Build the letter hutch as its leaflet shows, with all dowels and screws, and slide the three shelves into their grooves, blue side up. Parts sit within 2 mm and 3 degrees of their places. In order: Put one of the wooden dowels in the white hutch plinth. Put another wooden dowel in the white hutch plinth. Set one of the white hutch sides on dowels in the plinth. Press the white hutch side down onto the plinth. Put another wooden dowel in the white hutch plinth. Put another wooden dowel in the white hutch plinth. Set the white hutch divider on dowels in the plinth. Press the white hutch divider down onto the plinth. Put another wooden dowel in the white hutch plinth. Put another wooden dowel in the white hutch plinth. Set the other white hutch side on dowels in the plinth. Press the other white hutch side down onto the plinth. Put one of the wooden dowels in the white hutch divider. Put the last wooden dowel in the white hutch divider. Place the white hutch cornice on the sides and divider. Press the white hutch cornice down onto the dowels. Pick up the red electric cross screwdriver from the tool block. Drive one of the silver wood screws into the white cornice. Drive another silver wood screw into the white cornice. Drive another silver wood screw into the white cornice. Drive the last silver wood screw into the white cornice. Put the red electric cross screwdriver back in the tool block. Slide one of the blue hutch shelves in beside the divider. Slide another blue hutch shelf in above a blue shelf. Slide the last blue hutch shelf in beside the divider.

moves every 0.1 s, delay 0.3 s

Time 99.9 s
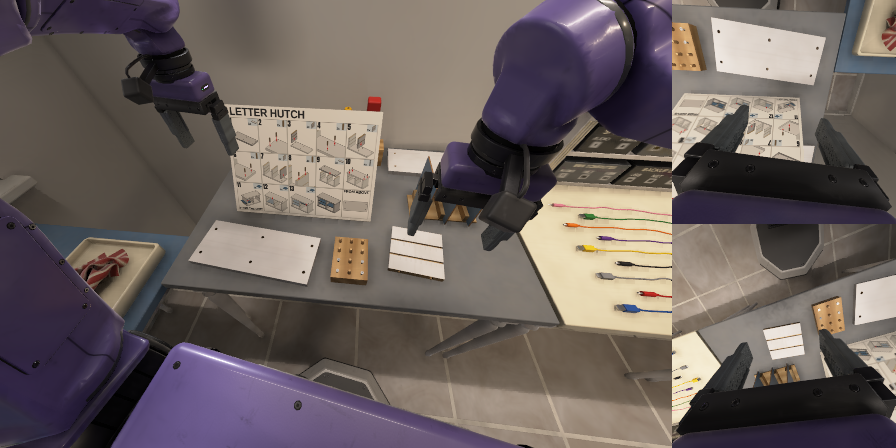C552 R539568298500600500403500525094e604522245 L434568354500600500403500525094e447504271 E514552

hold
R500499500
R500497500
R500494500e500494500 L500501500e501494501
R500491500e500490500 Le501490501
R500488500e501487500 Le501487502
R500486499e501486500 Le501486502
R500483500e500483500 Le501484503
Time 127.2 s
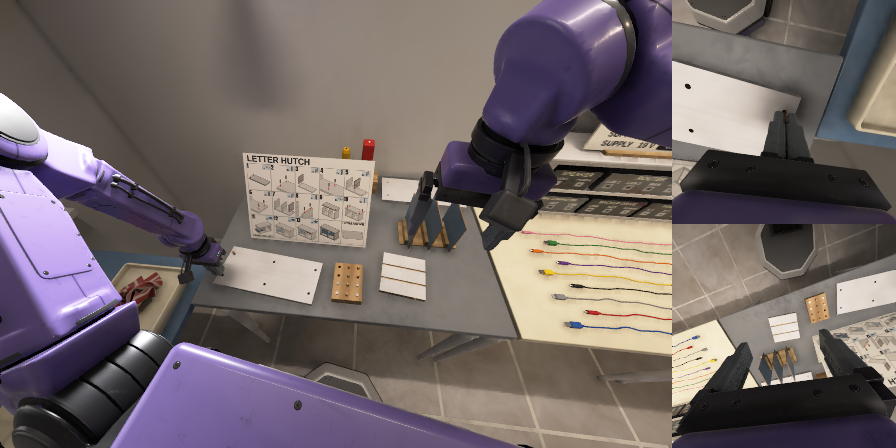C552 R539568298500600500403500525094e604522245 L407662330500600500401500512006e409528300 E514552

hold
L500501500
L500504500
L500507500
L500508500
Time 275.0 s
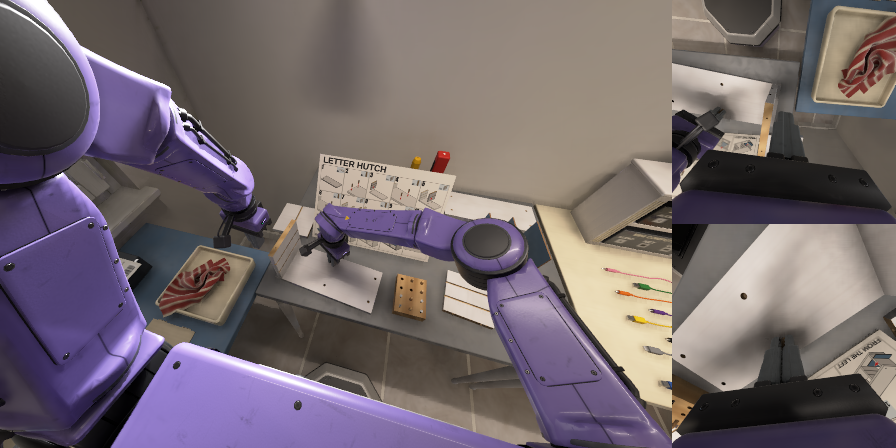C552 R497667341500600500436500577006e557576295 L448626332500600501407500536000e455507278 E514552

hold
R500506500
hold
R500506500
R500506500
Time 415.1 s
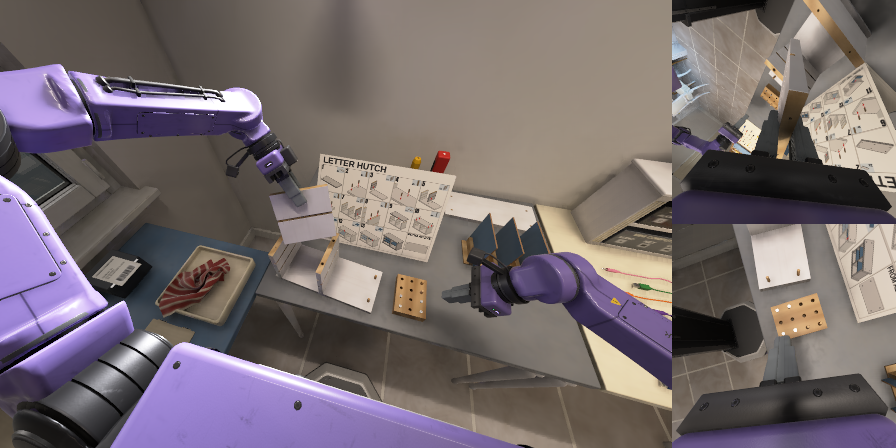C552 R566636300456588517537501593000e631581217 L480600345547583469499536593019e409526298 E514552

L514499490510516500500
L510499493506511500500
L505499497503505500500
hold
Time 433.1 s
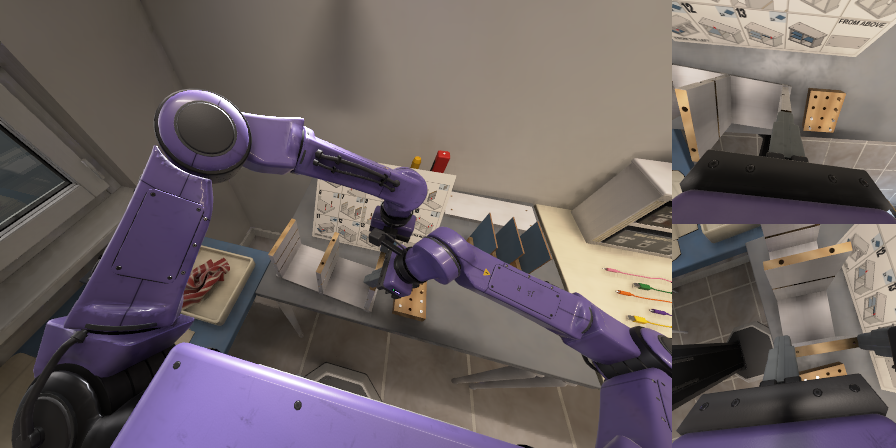C552 R519630307457588518537500593000e615600260 L532632332500600500593500463000e459539313 E514552

hold
R500501500
hold
R501502500
R500503500
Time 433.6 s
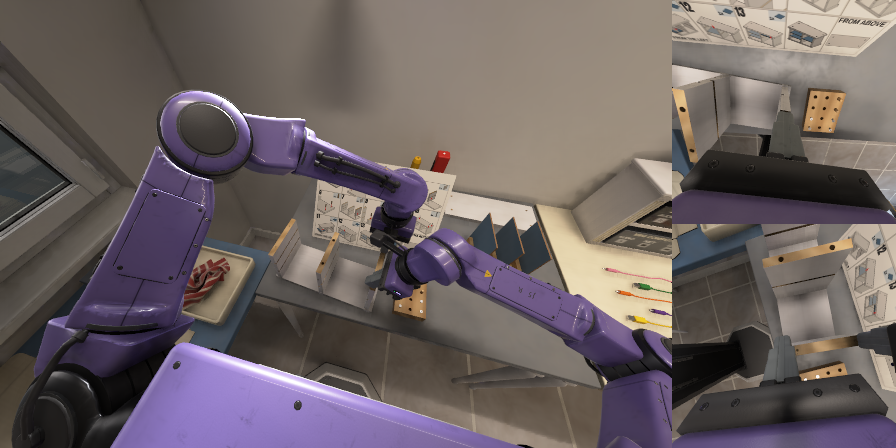C552 R519631307457588518537500593000e615600259 L532632332500600500593500463000e460539313 E514552

R500503500
R500500500
hold
hold
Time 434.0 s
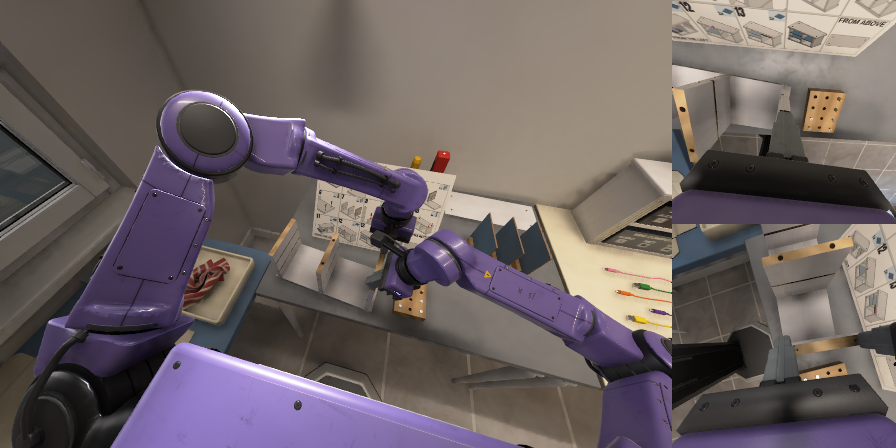C552 R519631307457588518537500593000e615600259 L532632332500600500593500463000e459539314 E514552

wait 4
L500501500
L500502500
L500502500
L500502500
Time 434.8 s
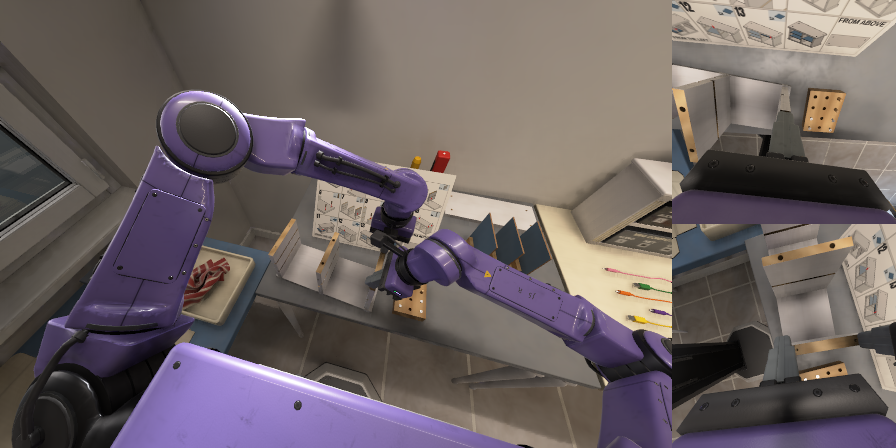C552 R519631307457588518537500593000e615600259 L532632332500600500593500463000e459539314 E514552

L500503500
L500503500
L500500500
hold
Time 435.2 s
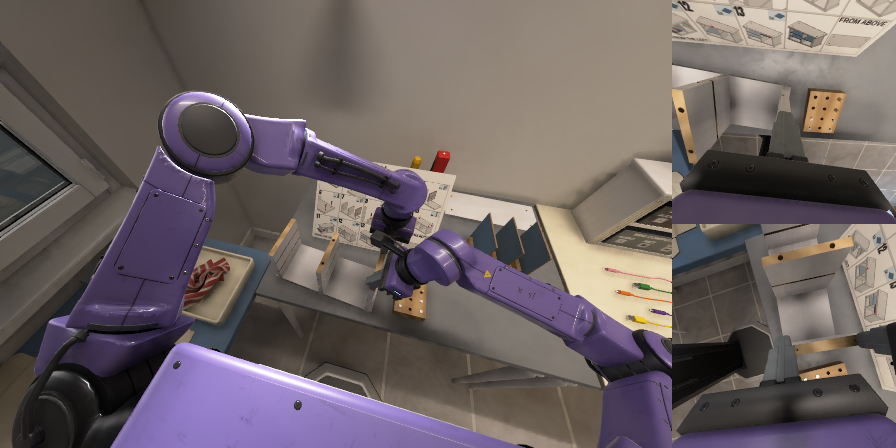C552 R519631307457588518537500593000e615600259 L532633332500600500593500463000e460540314 E514552

hold
hold
hold
hold
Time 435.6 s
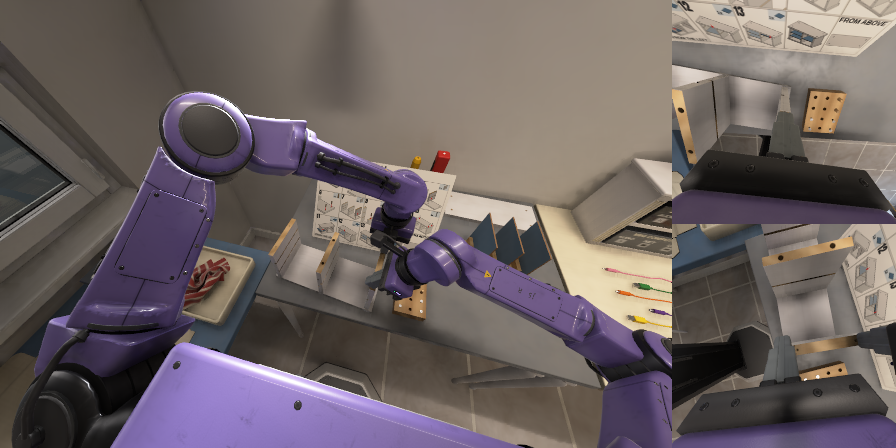C552 R519631307457588518537500593000e616600259 L532633332500600500593500463000e460540314 E514552

L500501500
R500501500
R500502500 L500502500
hold
R500503500 L500503500
L500504500
R500504500
L500505500
R500505500
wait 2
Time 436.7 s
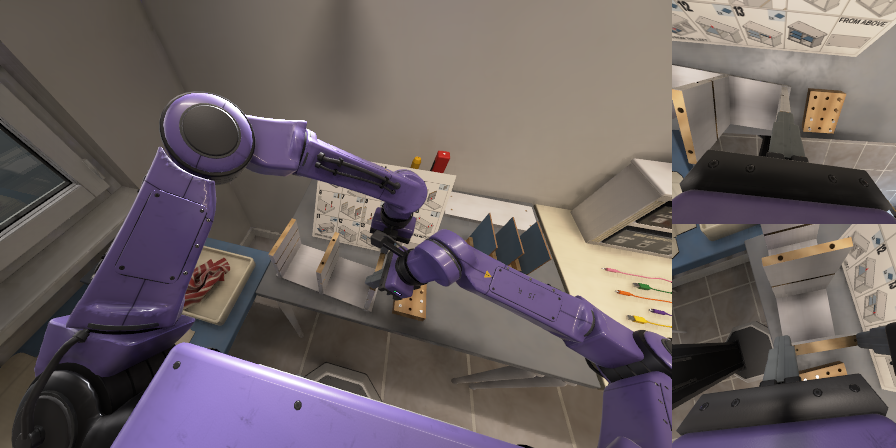C552 R519631308457588518537499593000e616600259 L532633333500600500593500463000e460540314 E514552

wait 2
L500506500
R499506500
R499507501 L500507500
L500508500
R499508501 L500509501
L500510501
R498509501
L500510500
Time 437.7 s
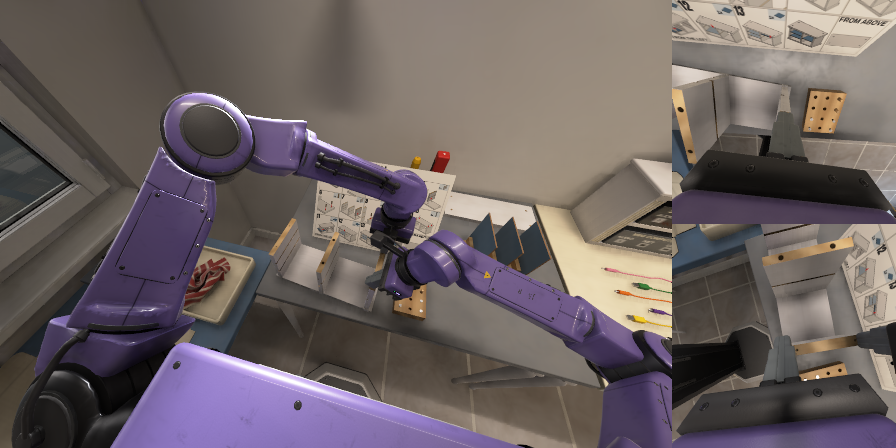C552 R519632308457588518537499593000e616601259 L532633333500600501593500463000e460540315 E514552

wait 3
R498508501
hold
hold
R498509501 L500510500
L500511501
R498510501 L500512501
L499512501
R499510501 L499512501
R499511501 L499513501
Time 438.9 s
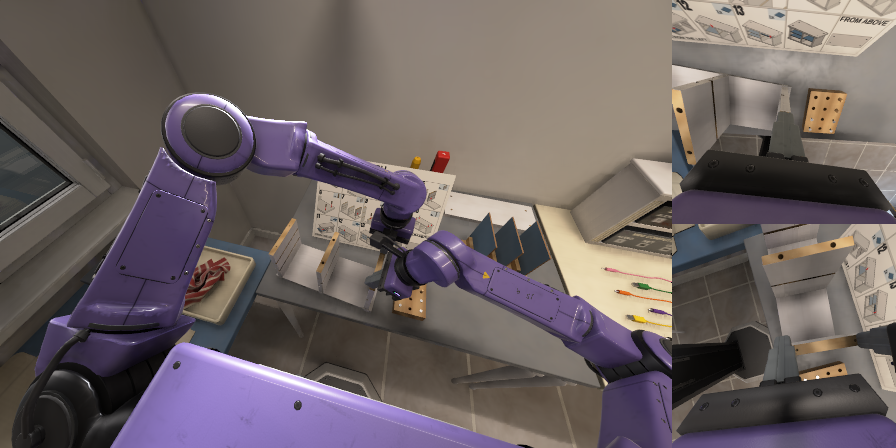C552 R519632308457588519537498593000e616601260 L532634333500600500593500463000e460540315 E514552

hold
R499511501 L499514501
R499511501
hold
hold
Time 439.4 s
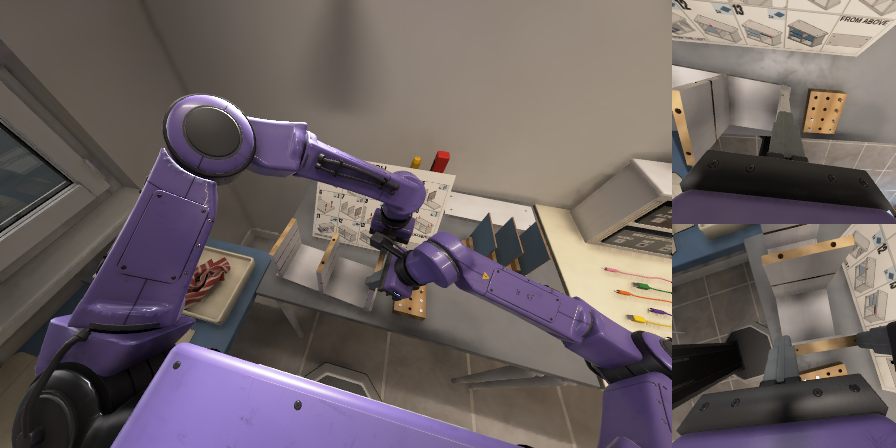C552 R519633308457588519537498593000e616601260 L532634333500600500593500463000e460541315 E514552

hold
hold
R498511501
R498512501 L500514501
R498513501
L500515501
R498514502
L499515501
R497514502 L499516501
hold
R498514502 L500516501
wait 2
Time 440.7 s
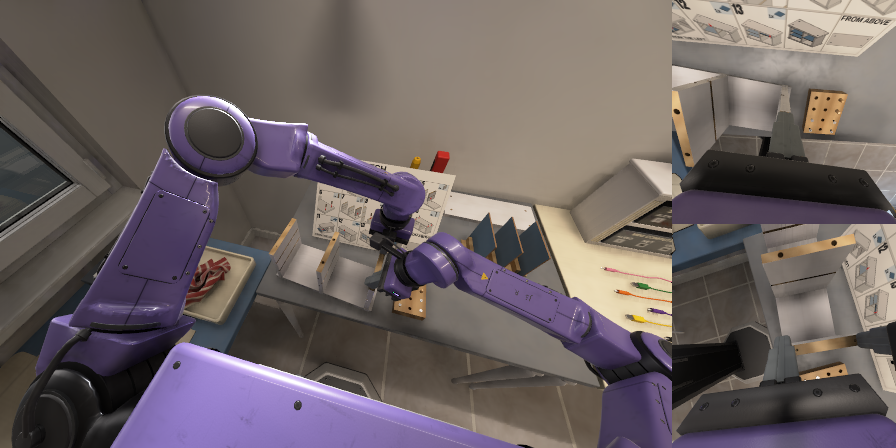C552 R519633309457588519537498593000e616601260 L532635334500600501593500463000e460541316 E514552

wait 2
R497514502
R497515503
L500516501
R498515503 L500517502
hold
R498516503
L499517502
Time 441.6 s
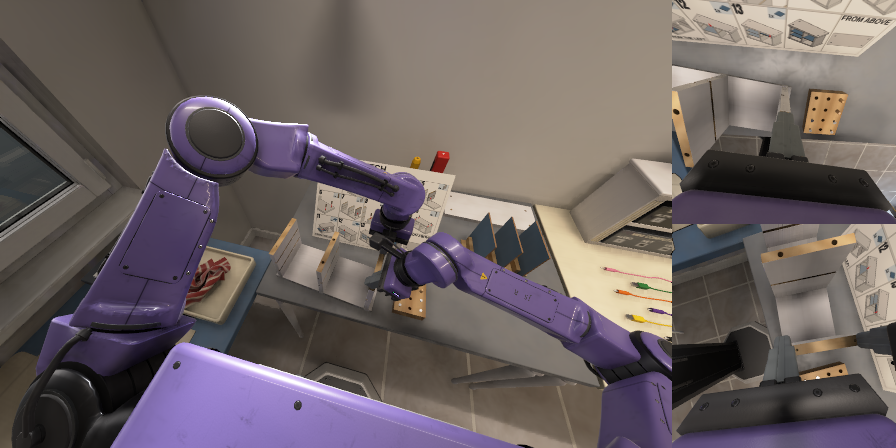C552 R519634309457588519537498593000e616601260 L532635334500600501593500463000e461541316 E514552

R498516503
hold
L499517502
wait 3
L499518502
R499516503 L499518503
R499517503 L499519503
R499517503
R499517503 L499519502
R499517503
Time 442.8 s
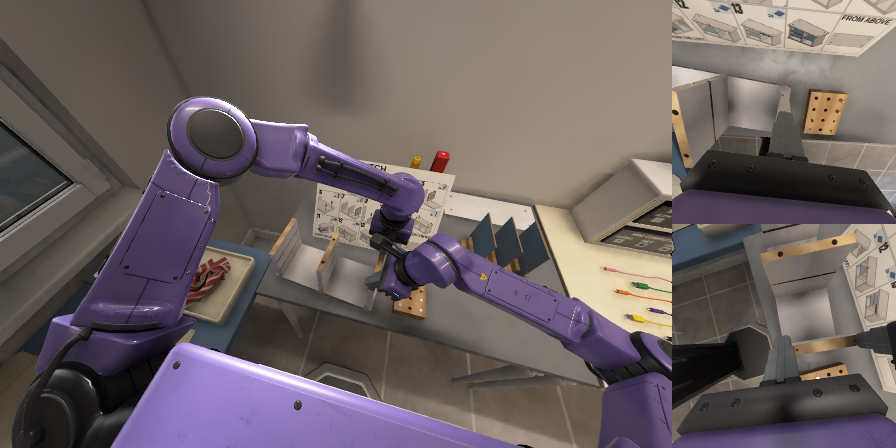C552 R520634309457588519537498593000e616601260 L532635334500600500593500463000e461542316 E514552

L499520502
R499517503
hold
hold
R499517503
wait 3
L499520503
R499518503
R500518503
hold
L499520503
L499521503
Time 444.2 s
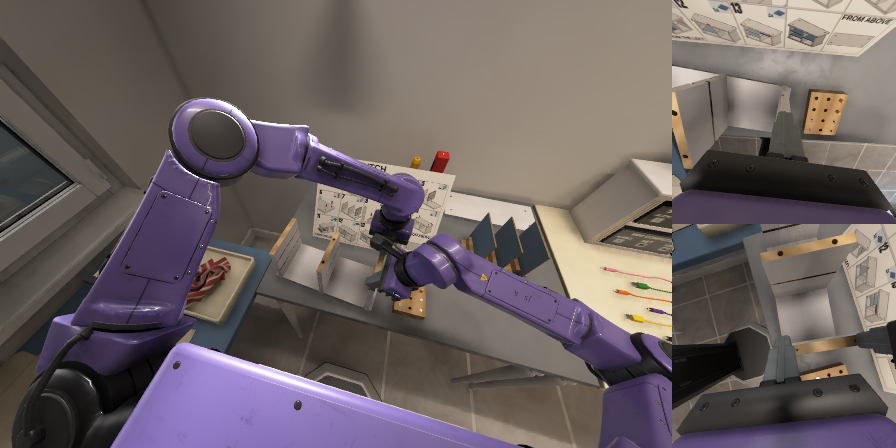C552 R520634309457588520537498593000e616602260 L533636334501600500593500463000e461542317 E514552

R500518503
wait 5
R499518503
hold
R499519503 L499521503
hold
hold
R500519503
hold
R500520503
hold
hold
hold
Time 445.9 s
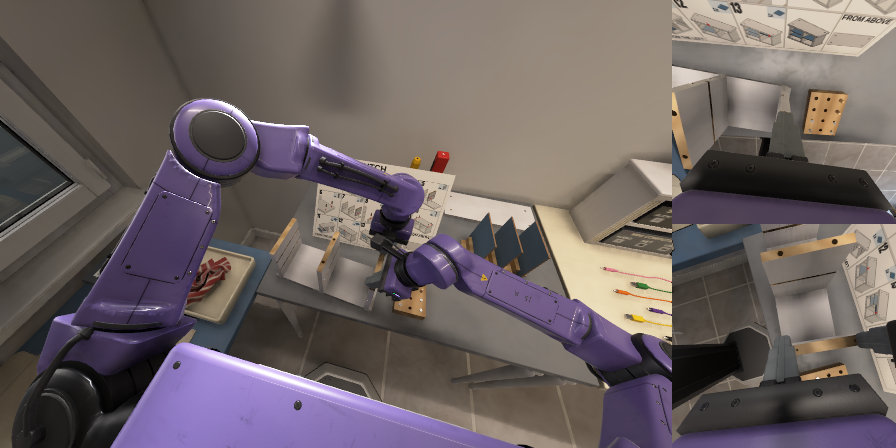C552 R520634309456588520537497593000e616602260 L533636334501600500593500463000e461542317 E514552

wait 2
R500518503 L499519504
R501515503 L499517504
R501513503 L499515504
R501511503 L499512504
R502508502 L499510504
R502506502 L499508503
R502504502 L499506503
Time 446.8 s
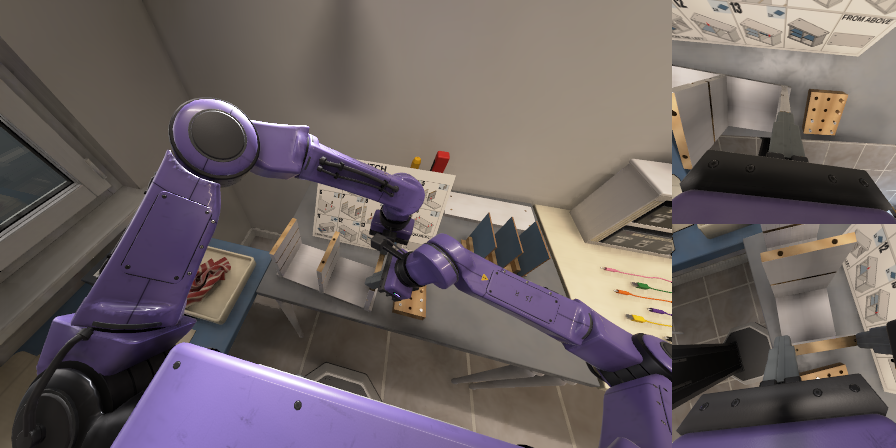C552 R520634309456588519537498593000e616601259 L533636334501600500593500463000e461542316 E514552

R503502502 L499504503
R503499501 L499501503
R503497501 L499499502
L500499501
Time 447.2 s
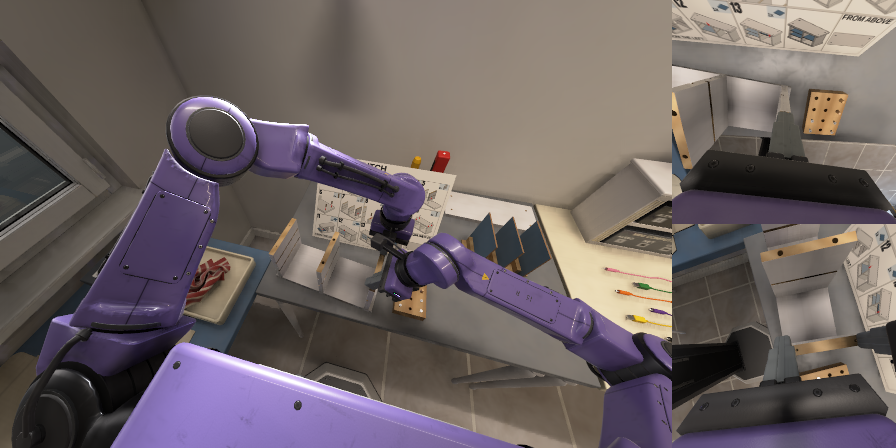C552 R520634308456588518537500593000e616601258 L532635333500600500593500463000e461541315 E514552

hold
hold
hold
hold
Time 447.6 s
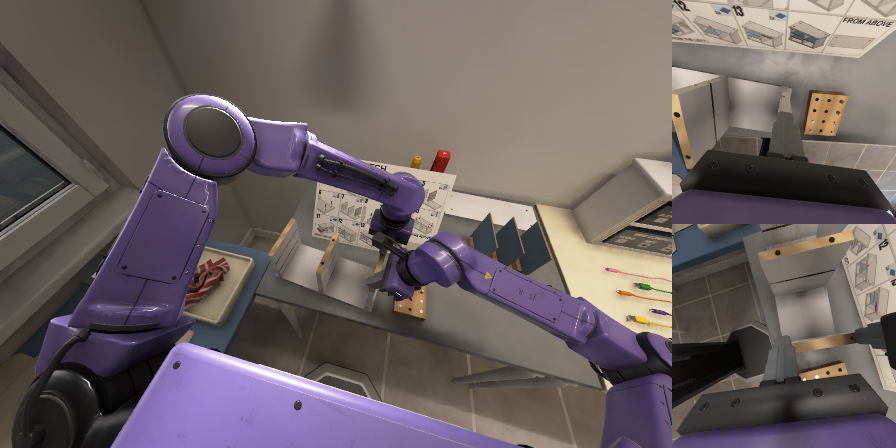C552 R520633307457588518537500593000e616600258 L532635333500600500593500463000e460540314 E514552

hold
hold
hold
R499502499 L499502500
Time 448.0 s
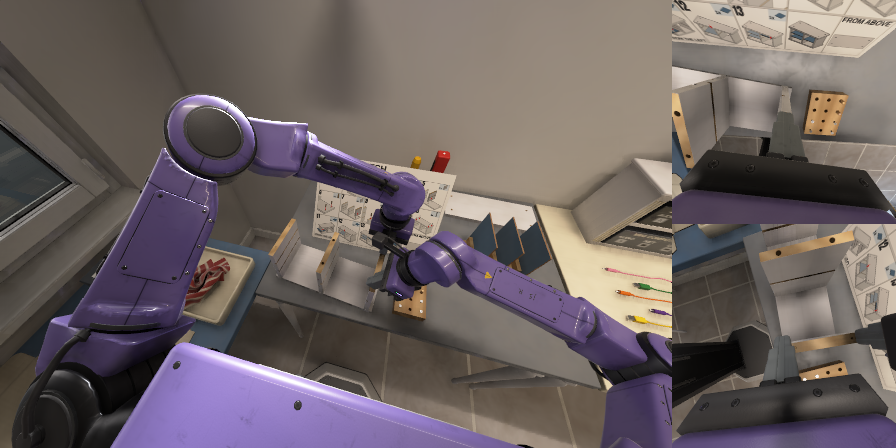C552 R520633307457588518537500593000e616600258 L532635333500600500593500463000e460540314 E514552

hold
hold
hold
R501500500 L498495500
R502500500 L496487501
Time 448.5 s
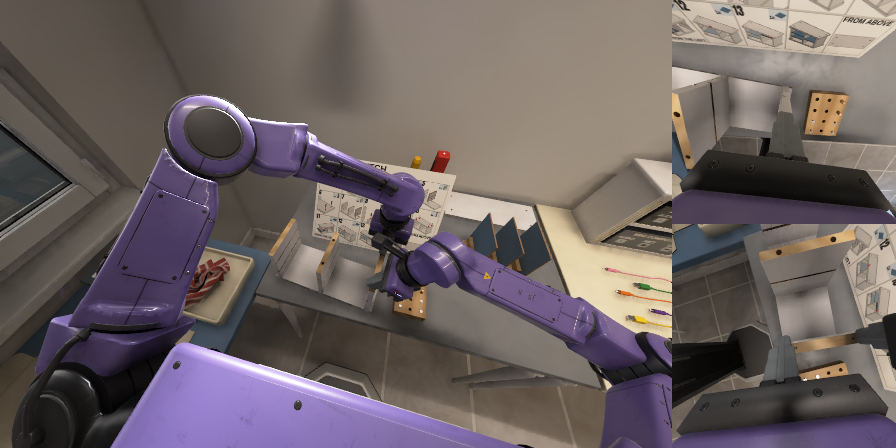C552 R520633307457588518537500593000e616600258 L532635333500600500593500463000e460541314 E514552

R503499499 L492476502
R505499498 L489469502500499500500
R507498498 L485474502500493500500
R508498497 L483484502500485500500
R510497497 L483494502500480500500
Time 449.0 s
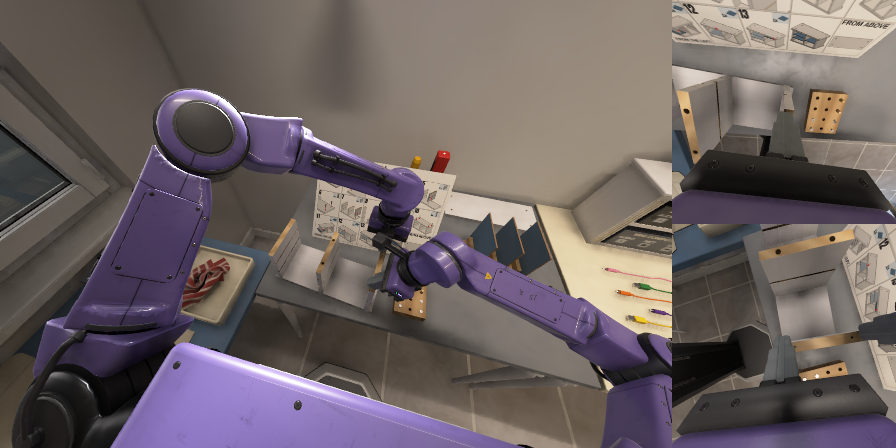C552 R521633307457588518537500593000e616600257 L530631333500600500593500463000e458538313 E514552

R512497496e507499489 L483497502499479500500
R515497497500500499500 L483499503499479501500
R516498497499500498514 L482498503500479501500
R518499499498500496507 L482498502500480501500
